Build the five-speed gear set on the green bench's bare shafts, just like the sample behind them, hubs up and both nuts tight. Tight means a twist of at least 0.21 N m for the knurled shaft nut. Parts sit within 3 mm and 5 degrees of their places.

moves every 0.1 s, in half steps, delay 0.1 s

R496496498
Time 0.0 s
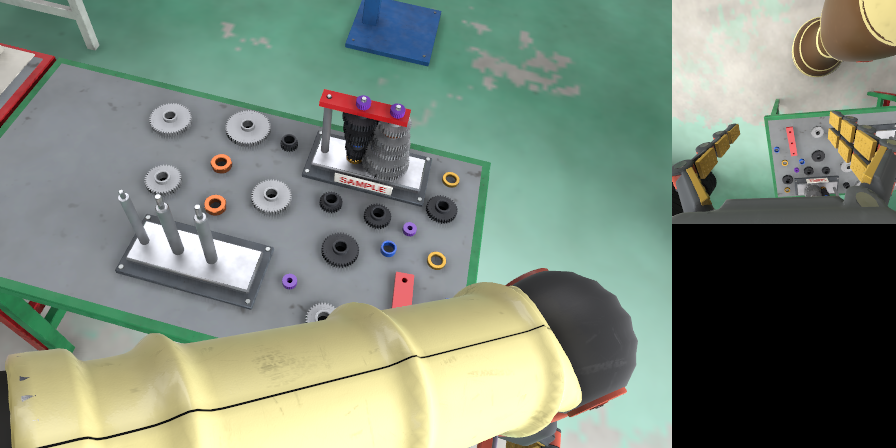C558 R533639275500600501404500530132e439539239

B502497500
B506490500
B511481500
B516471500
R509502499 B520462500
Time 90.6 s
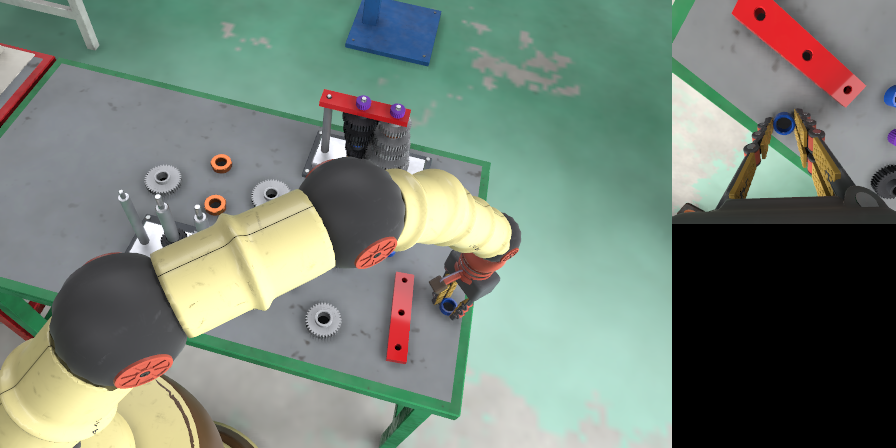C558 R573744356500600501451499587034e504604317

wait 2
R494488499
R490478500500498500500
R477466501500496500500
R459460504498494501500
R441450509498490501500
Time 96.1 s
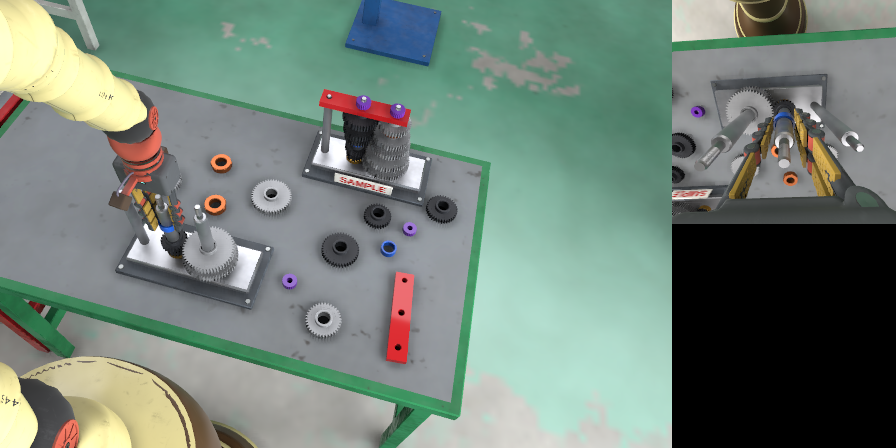C558 R429716382500600499404500527033e424562324

R502524496503500501516
R502506496
hold
hold
hold
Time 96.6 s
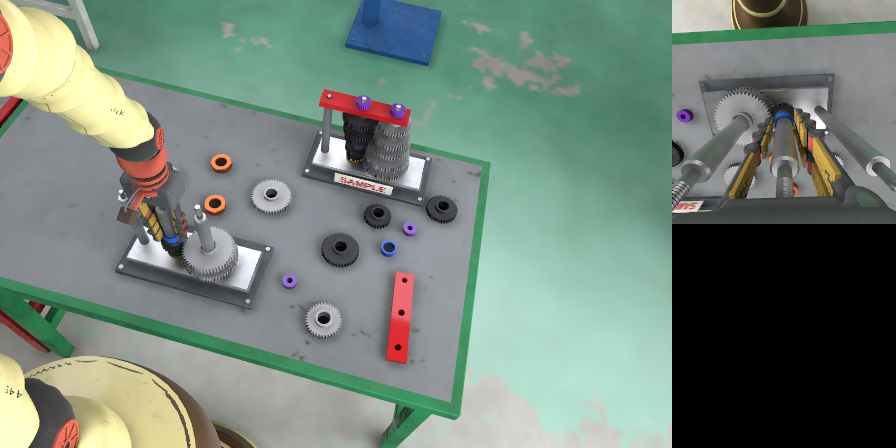C558 R429721382500600500404500527033e425564326

hold
hold
hold
hold
hold
R501488497
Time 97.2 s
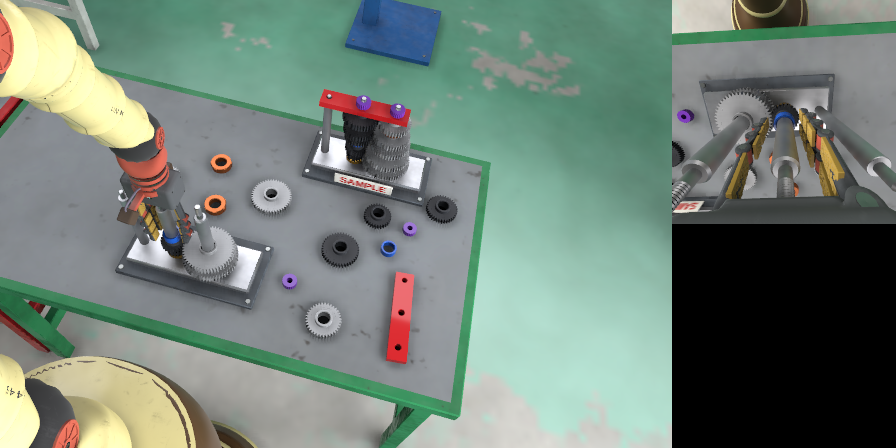C558 R429721382500600500404500527050e425564326

R501476497
R501458497
R501442497
R501422497
R503408501
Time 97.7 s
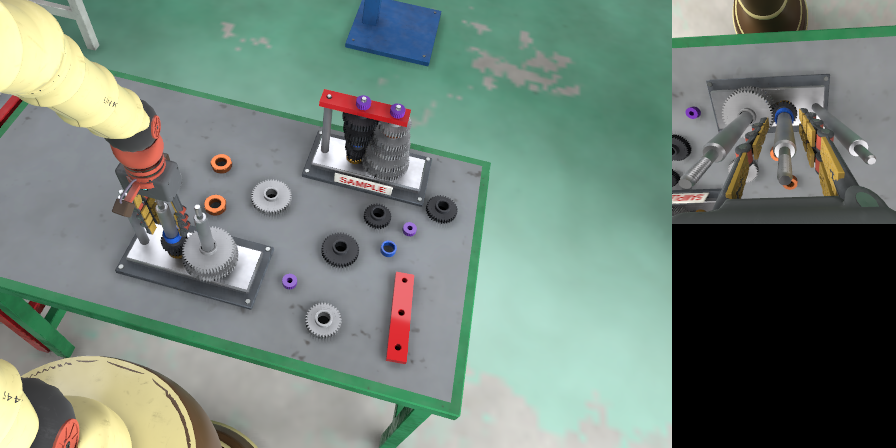C558 R429713382500600500404500527050e424560320

R506404508
R510414515499500498513
R514440527499498498500
R519470538498496501500
R524508546498496501500
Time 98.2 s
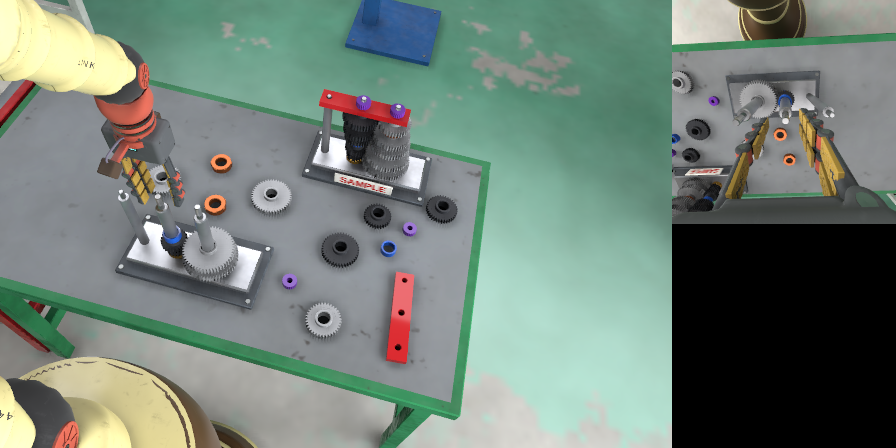C558 R431691386500600501403500526050e423551308

R526540552500496500500
R526566552500494500500
R525582551
R524590546502496499500
R523592545502494499500
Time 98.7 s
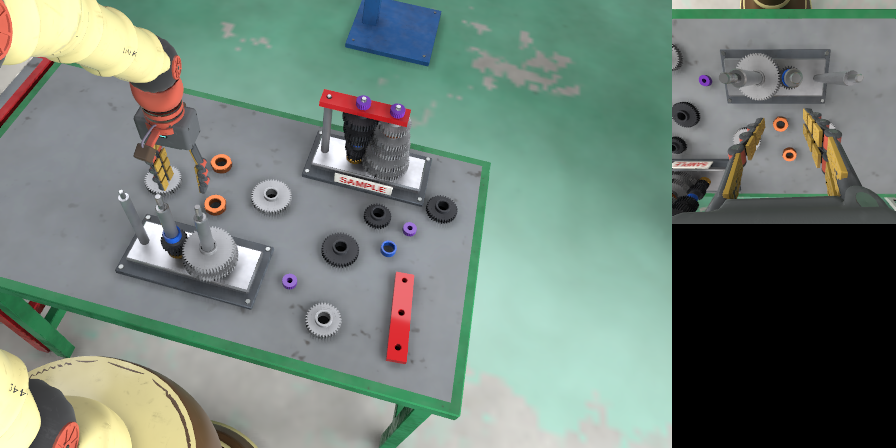C558 R437704400500600499402500522063e427561327

R522588543503494501500
R521582541504496499500
R518568534504496499500
R514554524
R510536518
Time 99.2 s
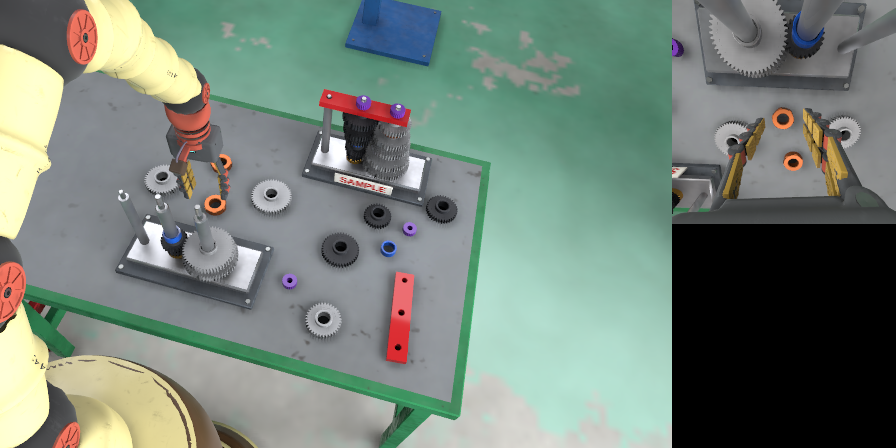C558 R443727412500600499402500518063e432578345

R507520510502498499500
R504508502
hold
hold
hold
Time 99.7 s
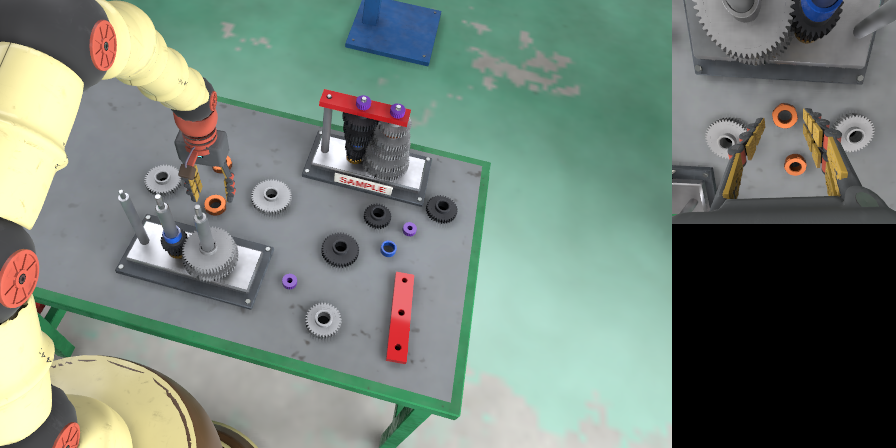C558 R444733415500600500401500517063e433583349

R500506500
R500516500
R500530500
R500538500
R501534497
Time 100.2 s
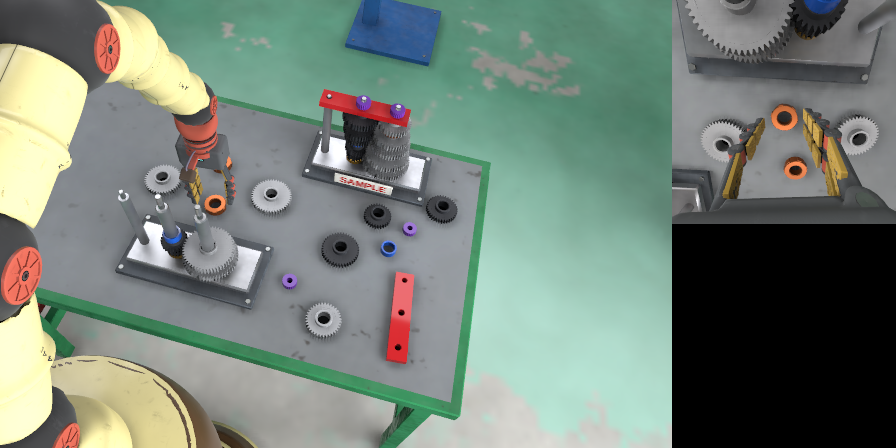C558 R444737416500600500401500517063e433586351

R501518497
R501506497
hold
hold
R502496499500500500475
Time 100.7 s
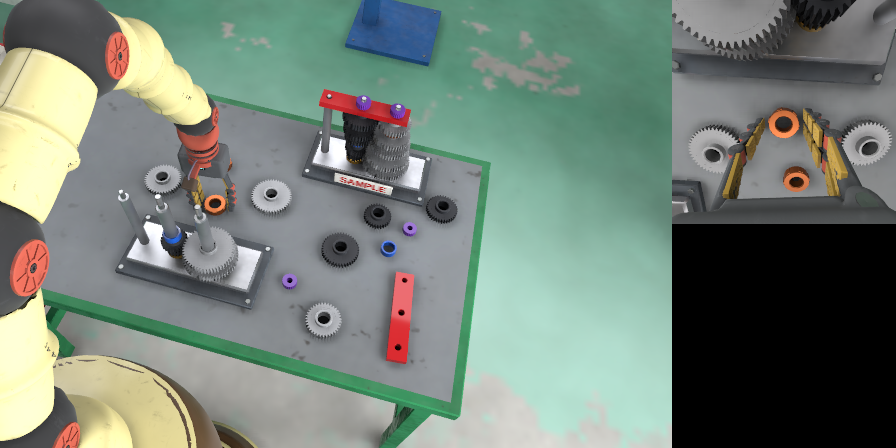C558 R444743416500600500401500517063e434590354

hold
hold
hold
hold
hold
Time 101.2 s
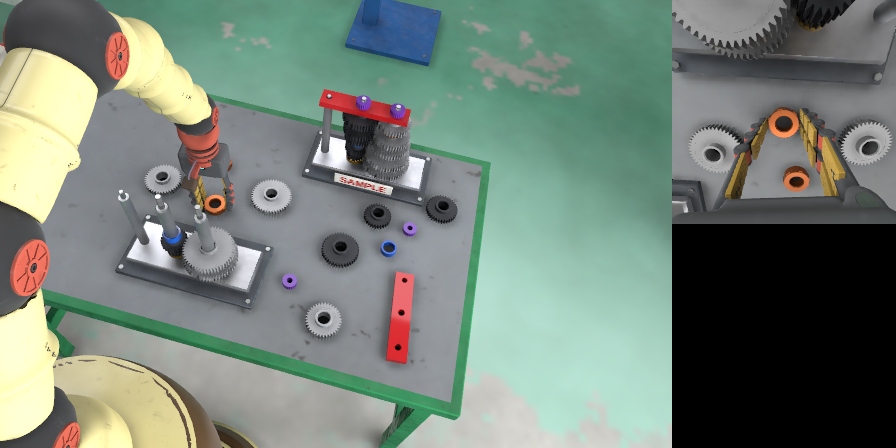C558 R444743416500600500401500517047e434590354

hold
hold
hold
hold
R501486494
R502472492
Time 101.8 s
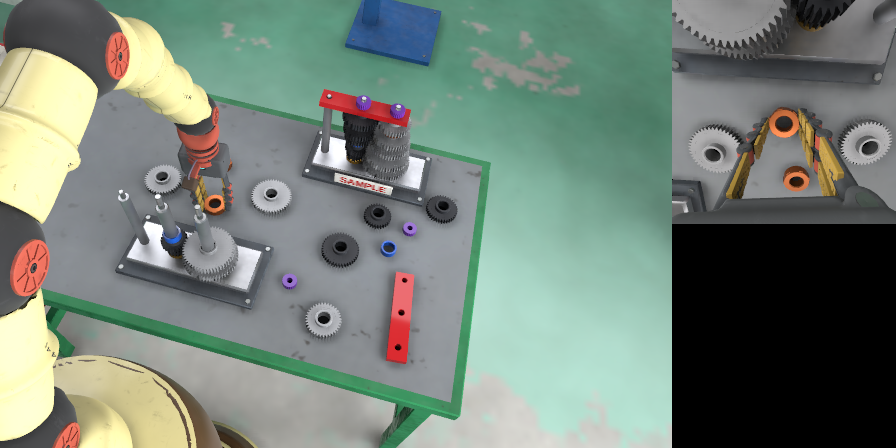C558 R444743415500600499401500517047e434589353

R503450486503502501500
R504430478
R504412466500502500500
R505402458498504501500
R505396453
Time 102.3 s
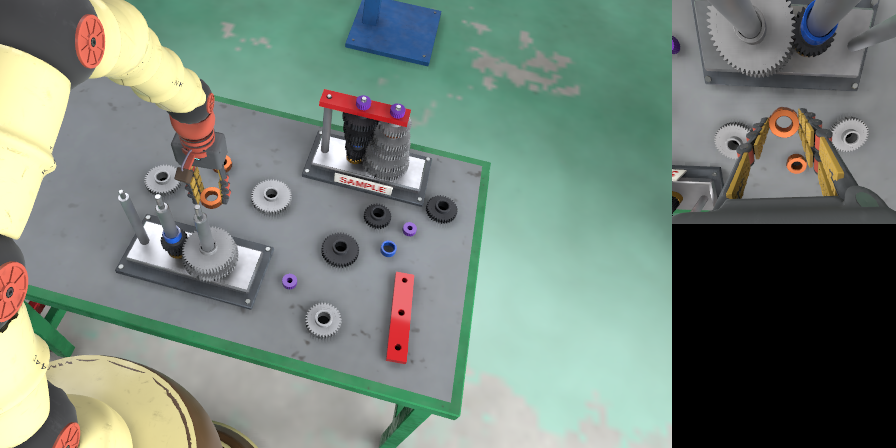C558 R445727410500600501402500518047e433578345

R505396451497504499500
R505396451497504499500
R505398451498504501500
R507396449498504501500
R507398449497504499500
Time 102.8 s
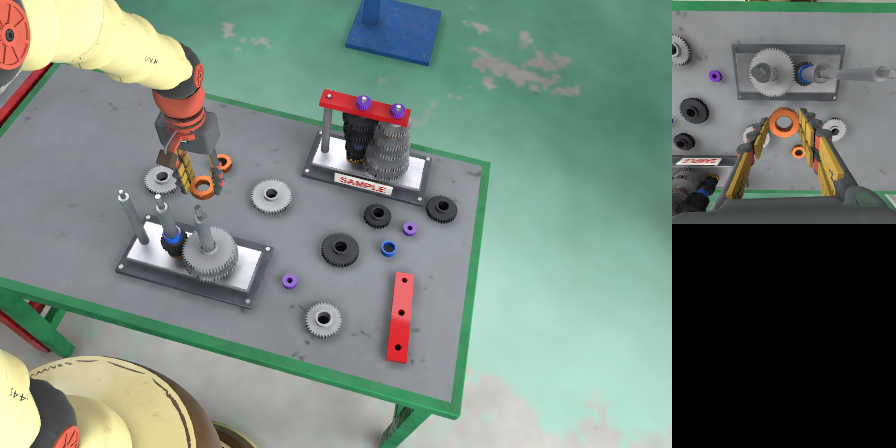C558 R446696395500600502402500522047e430556318

R506414445497504499500
R506434441497504499500
R507460442498506501500
R507480449
R505496461
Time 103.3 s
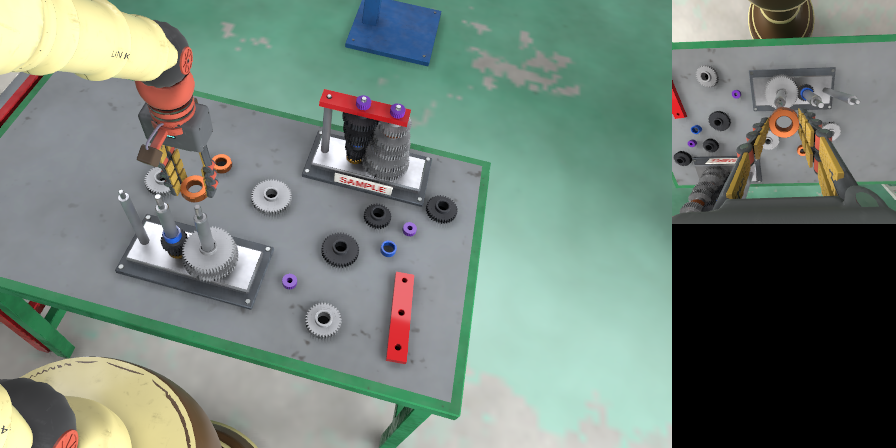C558 R447682382500600501403500526047e427548302

R504504473497502499500
R502504484
hold
hold
R502496496
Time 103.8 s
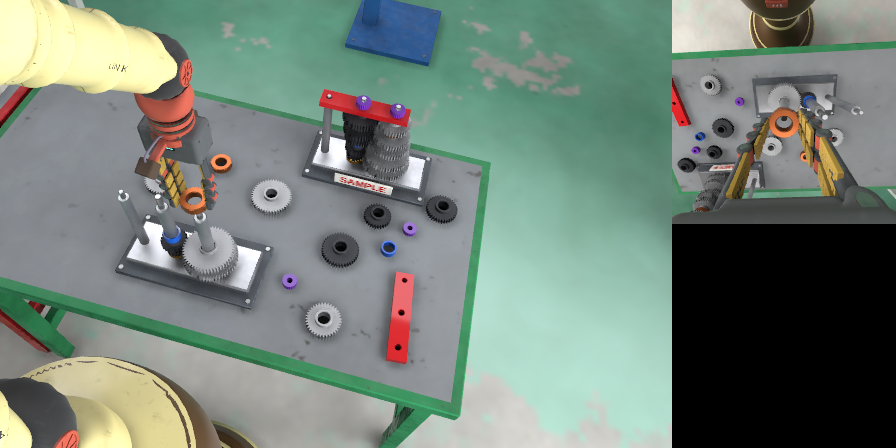C558 R447683377500600500404500527047e427547299

hold
hold
hold
R502496496
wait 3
R502506499
R503520501
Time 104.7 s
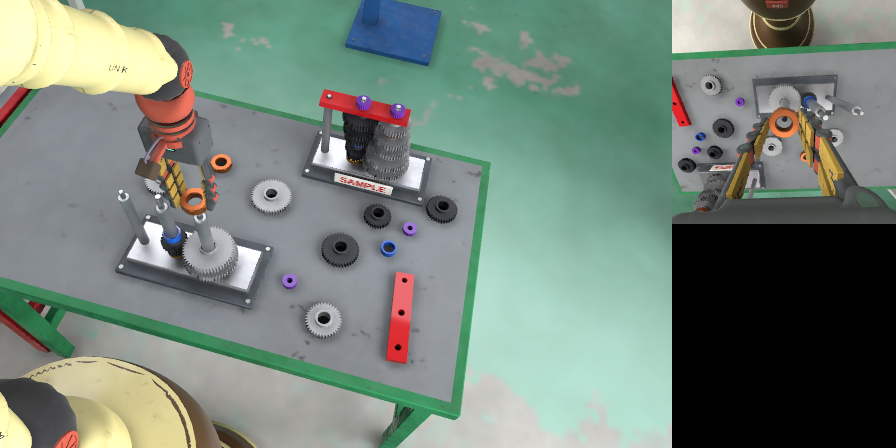C558 R447683377500600500404500527047e427547298

R503540501
R501554502
R502560499
R501564497
R501572494503500501500
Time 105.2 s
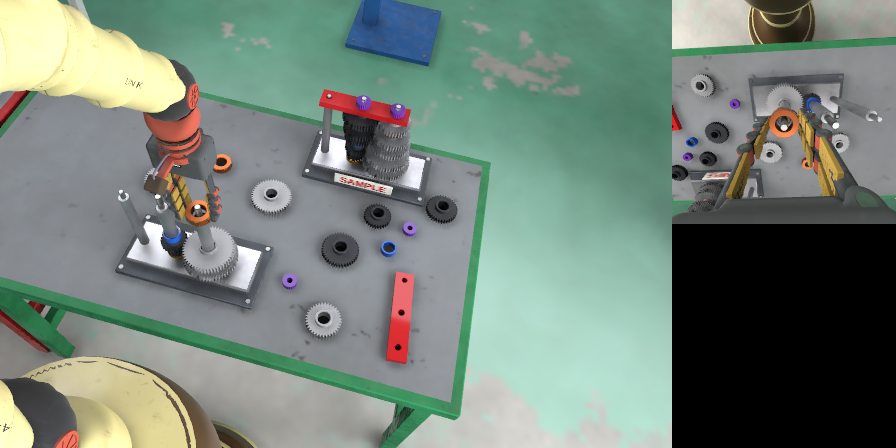C558 R447696378500600499404500527047e429552307

R502582496
R501582497
R499572496
R499546496
R501522494500500500515
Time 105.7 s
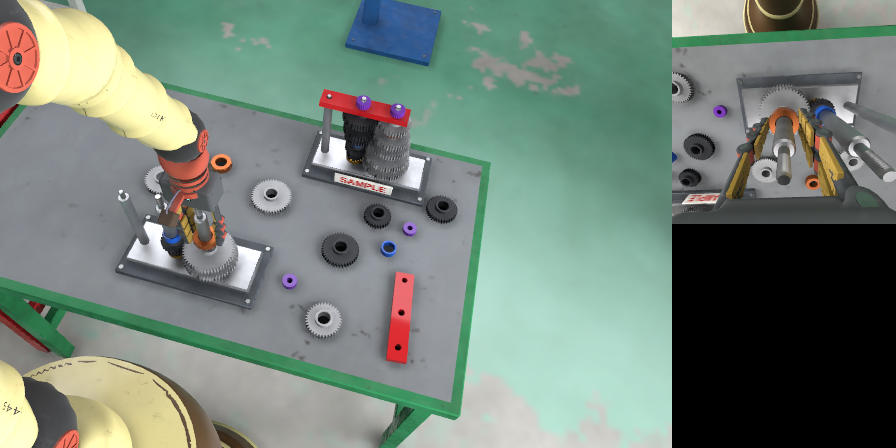C558 R447718378500600500404500527047e433562321

R501506494
hold
hold
hold
R502496499
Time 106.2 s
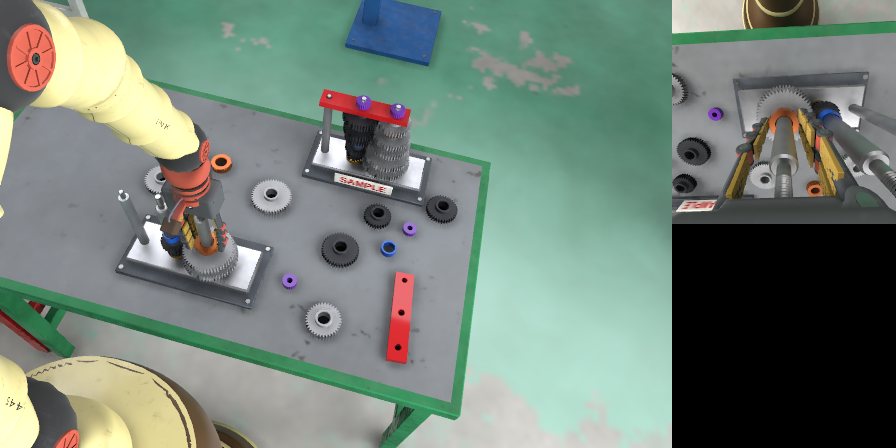C558 R447721378500600500404500527050e433563323

hold
R502498499
hold
hold
R501486497
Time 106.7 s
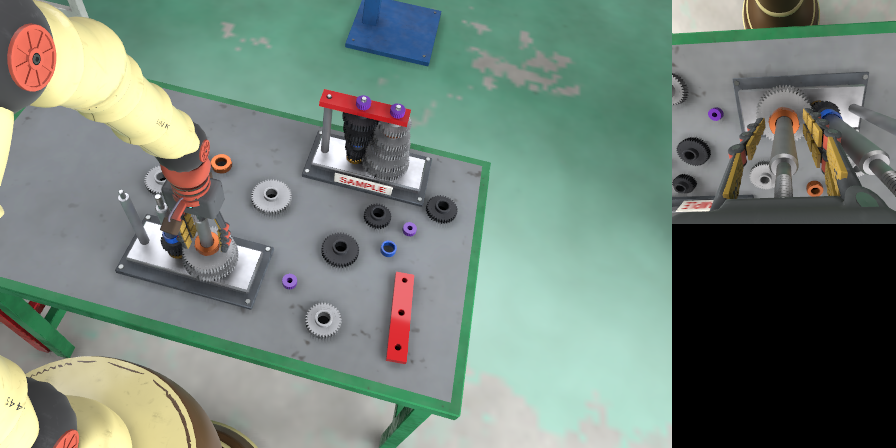C558 R447721378500600500404500527062e433564323

R501472497
R501454497
R502436496
R503414498
R504398499
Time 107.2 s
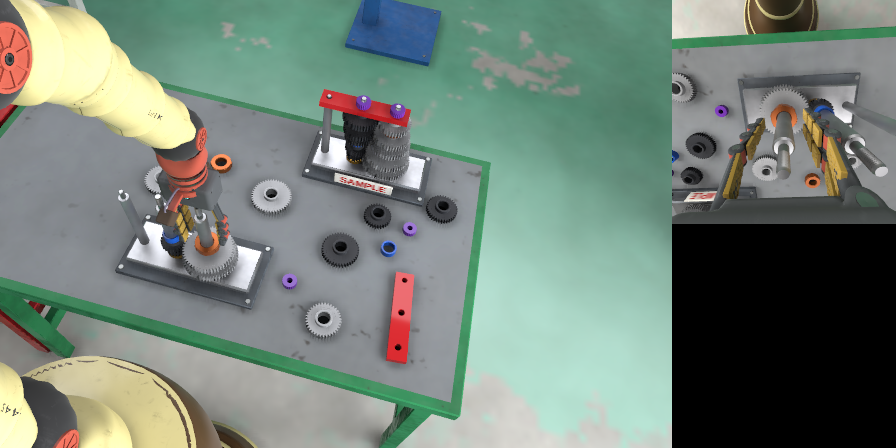C558 R447712378500600500404500527062e432558317

R507394500
R515396504500502500487
R528414510500504500500
R543436517498506501500
R559470523498508501500
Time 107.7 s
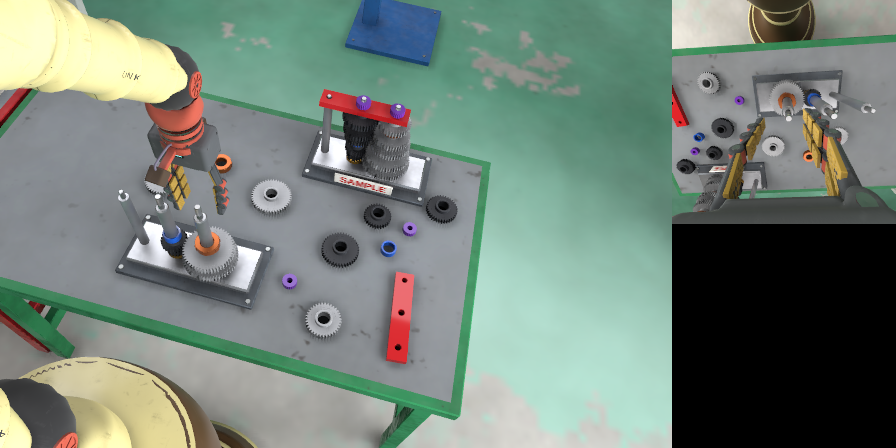C558 R450686379500600501404500528062e429549301

R574500527500510500500
R582528529499512498500
R586544531499512498500
R588554530502512499500
R589556531503512498500
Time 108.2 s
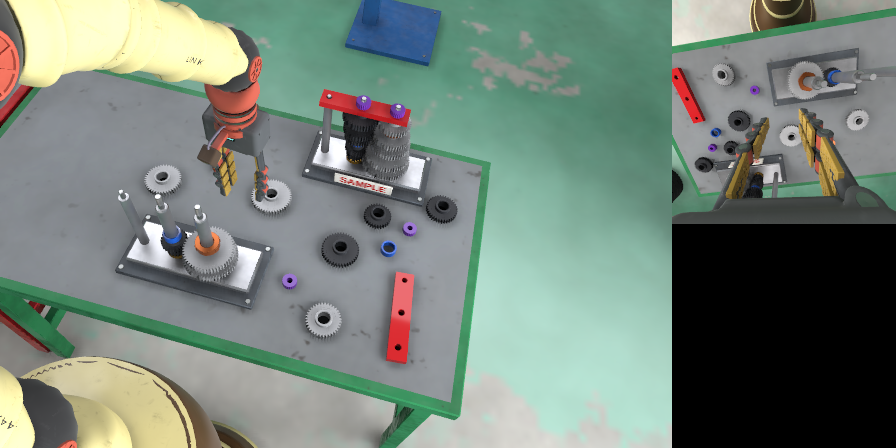C558 R473689388499600499408499538049e441555315

R589556531502512496500
R589556531501512497500
R587558532502512499500
R587558532502512499500
R589558531502512496500
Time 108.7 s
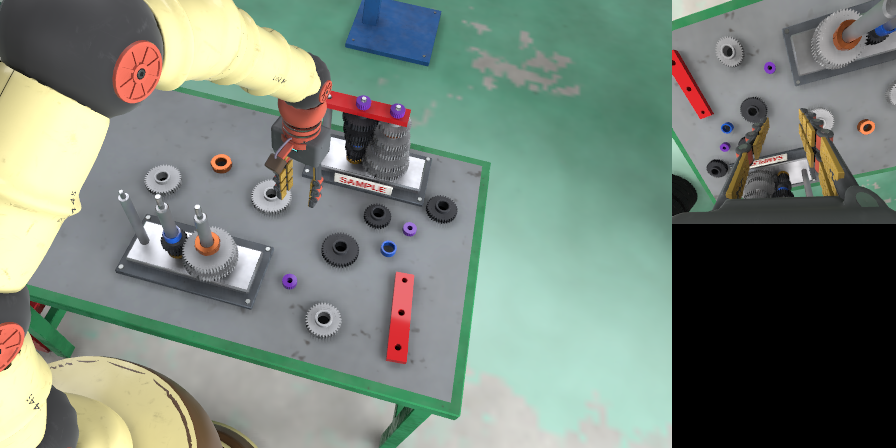C558 R497705397499600499413499549049e458570330

R587556532502512496500
R585556532502512499500
R586556531502512499500
R585556532502510496500
R582554531502510496500
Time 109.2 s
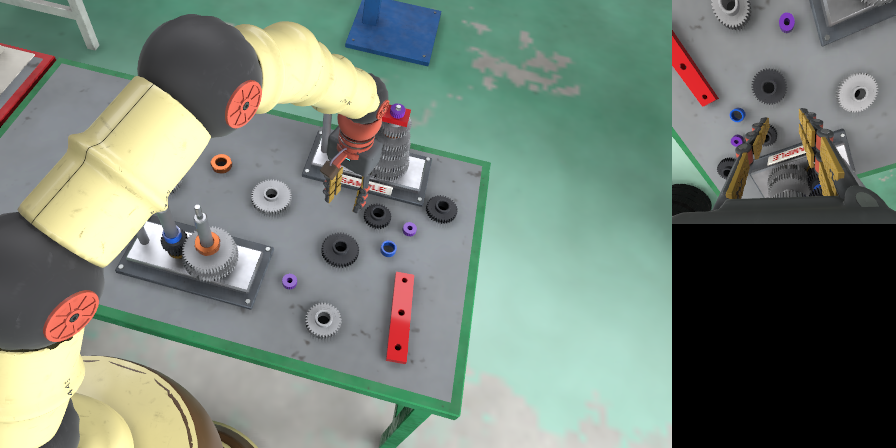C558 R519720405498600499418499557049e471585339

R568544526503510498500
R555536521503508498500
R536522514502506496500
R520512508
R508502504
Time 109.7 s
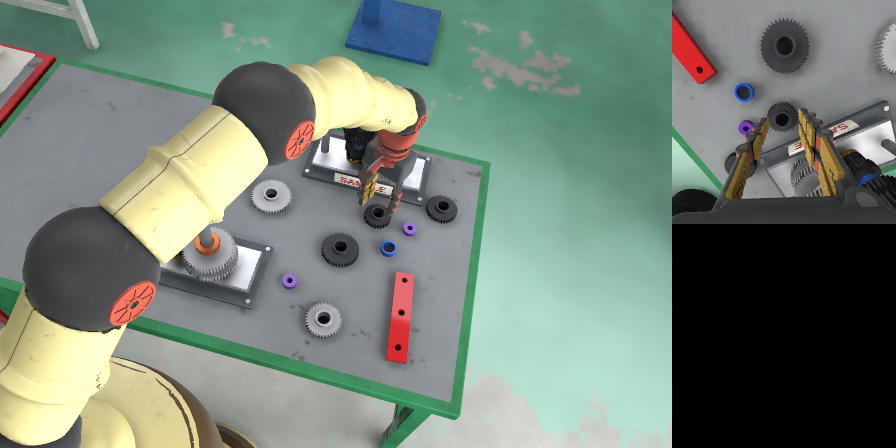C558 R538732411499600500423500564049e482602345

hold
hold
R497498499500500500500
hold
hold
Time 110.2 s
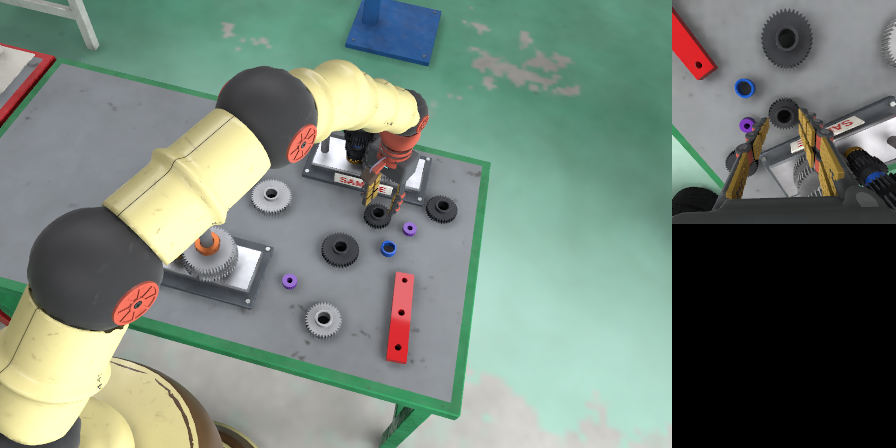C558 R538733412500600500423500564049e483603345

hold
hold
R496494498
R493494500
R493494500
hold
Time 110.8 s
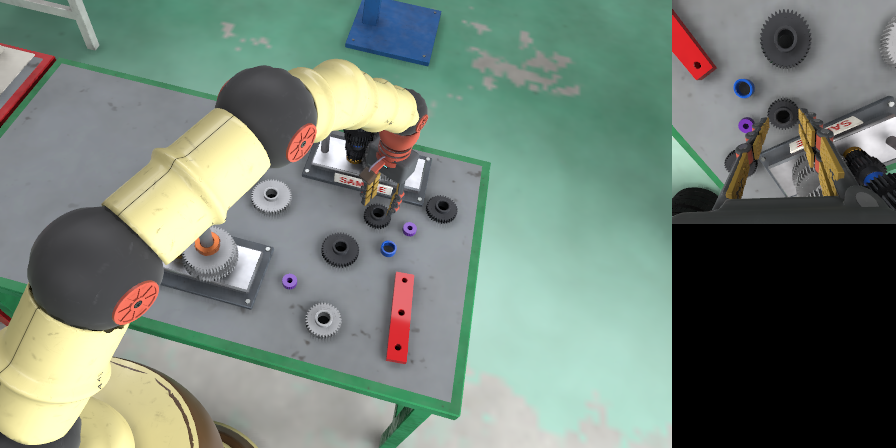C558 R538732412500600500423500564049e482602345

hold
R499498498
R499504498
R498512497
R499522496
R501530497
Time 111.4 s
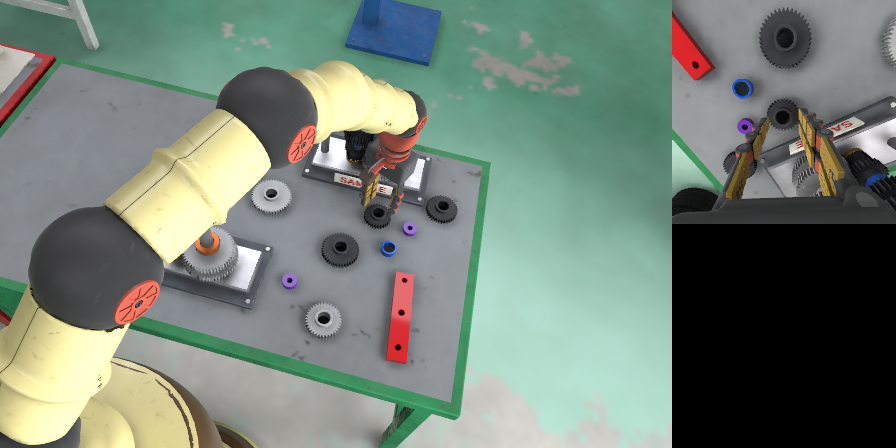C558 R538734412500600500423500564049e483603346

R499526498
R497516499
hold
R496498498
hold
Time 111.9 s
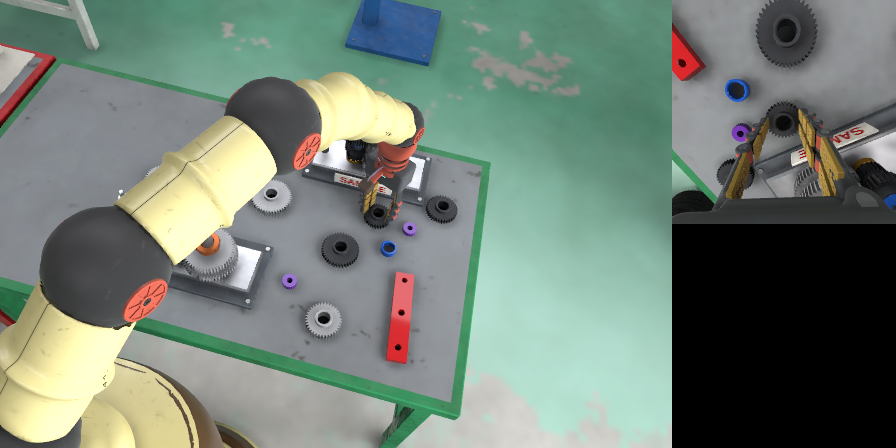C558 R538741412500600500423500564049e484608347

R498496497500500500476
hold
hold
hold
R497496499
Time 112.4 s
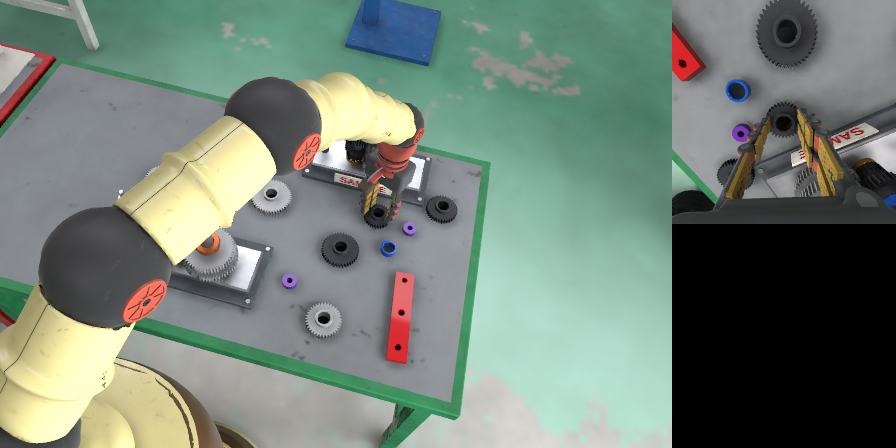C558 R538740412500600500423500564042e484608347

hold
hold
hold
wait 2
R494486499
R488474496
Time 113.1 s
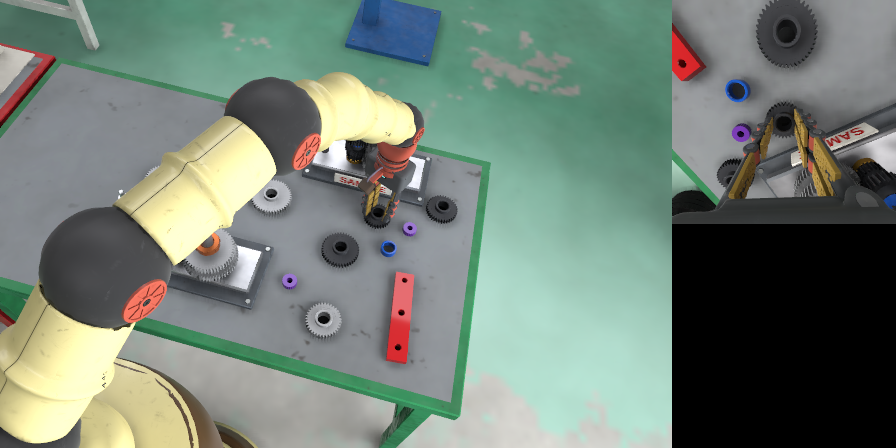C558 R538740412500600500423500564035e484608347

R474456491502498499500
R455442484500496500500
R435432479500492500500
R419432477498490501500
R411434476498490501500
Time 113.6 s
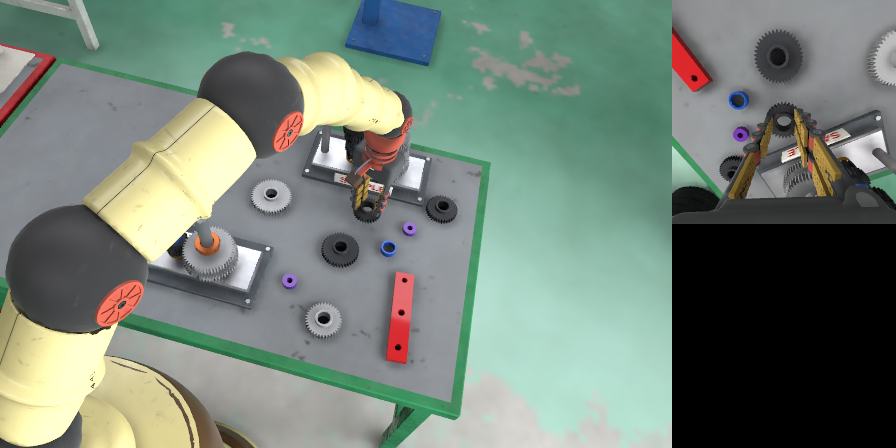C558 R529730409500600501421500561035e477595343

R407436474498490501500
R407436474498490501500
R407436474498490501500
R407436474498490501500
R406438472498490501500
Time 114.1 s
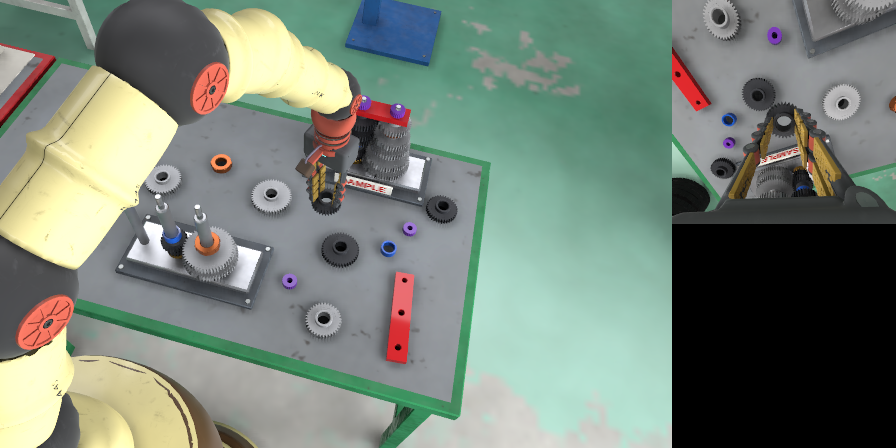C558 R504713403501600501416500554035e461575334

R406438472499490503500
R407436474499490503500
R410436474498488501500
R409438473498488501500
R409438473498490501500
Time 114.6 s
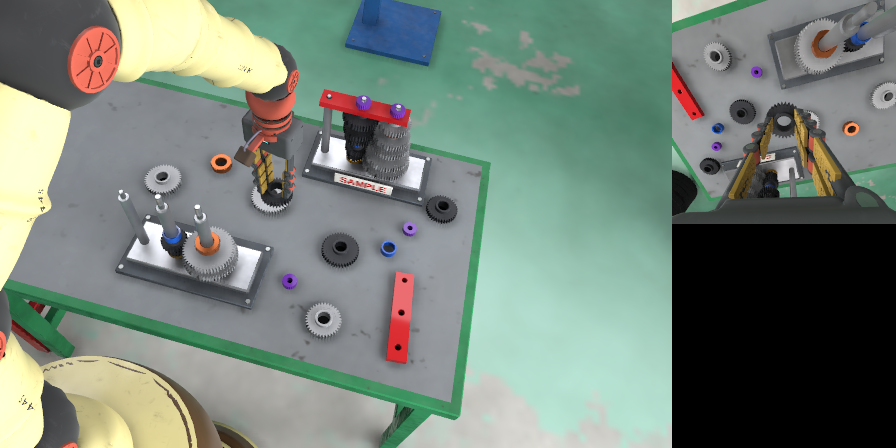C558 R479697396501600501411500545035e444560322

R409438473498490501500
R407440474499490503500
R407446474499490503500
R406460472498488501500
R405474470498488501500
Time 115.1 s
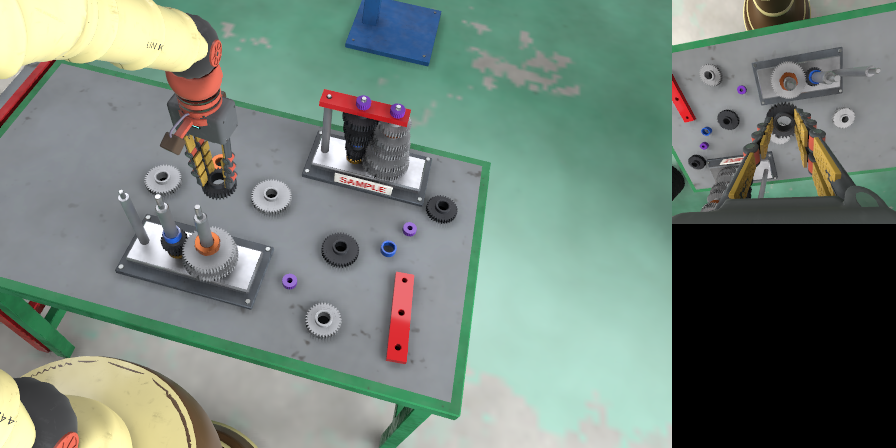C558 R450682388501600501406501535035e428549305

R412486473499490503500
R424494477499492503500
R445498484498494504500
R466498489499496503500
R487498495
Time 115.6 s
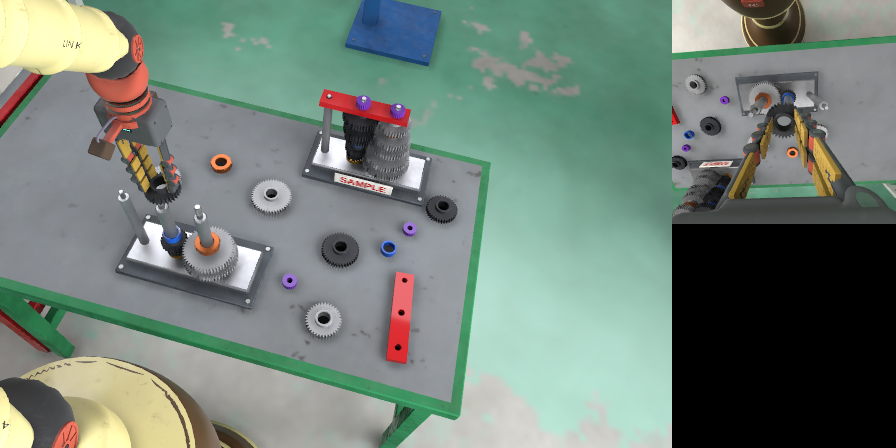C558 R431680383501600500404501528035e423547300

hold
hold
R501494497
hold
hold
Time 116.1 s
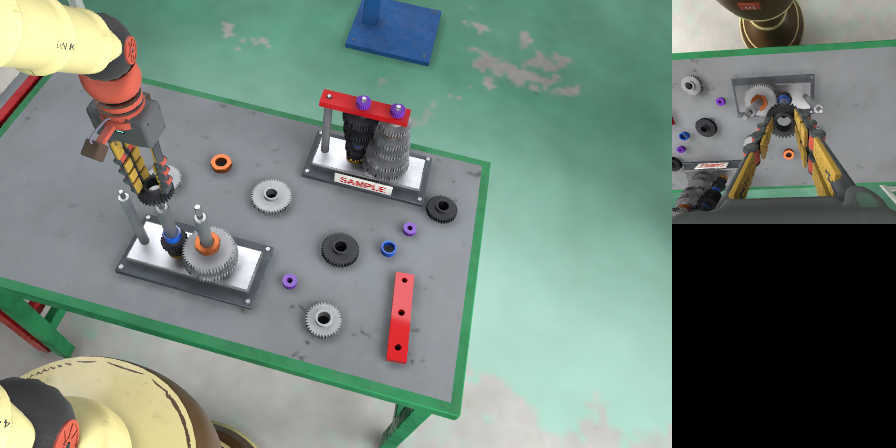C558 R429680383500600500404500527035e422547299

R503496498
R505496497
hold
hold
hold
R501504497
